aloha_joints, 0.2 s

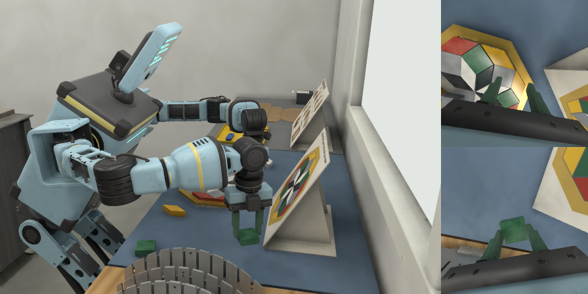R joints 130 47 -90 76 -87 97 -87, 605 -348 927, 1 0 -100, 89 45 0, 48. L joints 125 10 -83 73 90 -98 -70, 574 20 915, 0 0 -100, 73 -68 0, 52. Torso joints 331. Base. Camera 704 -1259 1464, -17 93 -32, 98 19 1
[2.173, 0.168, -1.446, 1.266, 1.570, -1.709, -1.218, 0.48, 2.265, 0.813, -1.565, 1.332, -1.512, 1.688, -1.518, 0.44, 0.331, 0.000, 0.000, 0.000]

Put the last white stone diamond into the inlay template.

[2.190, 0.253, -1.471, 1.322, 1.596, -1.696, -1.185, 0.48, 2.286, 0.792, -1.586, 1.474, -1.475, 1.679, -1.476, 0.35, 0.330, 0.000, 0.000, 0.000]
